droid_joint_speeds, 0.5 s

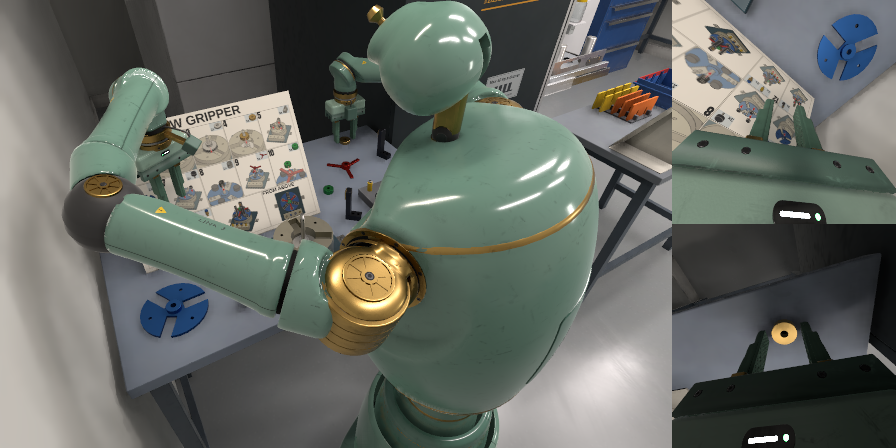R joints 93 59 -89 72 -123 100 11, 556 -459 20, 0 0 -100, -48 -88 0, 46. L joints 116 25 -98 76 140 -113 87, 579 143 169, 0 0 -100, 0 100 0, 29. Torso joints 260. Base. Camera -62 512 685, 42 -62 -67, -83 -56 0

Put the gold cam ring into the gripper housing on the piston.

[-0.01, 0.00, 0.00, 0.00, 0.00, -0.01, 0.00, 0.95, 0.00, 0.00, 0.00, 0.00, 0.00, 0.00, 0.00, 0.73, 0.000, 0.000, 0.000, 0.000]
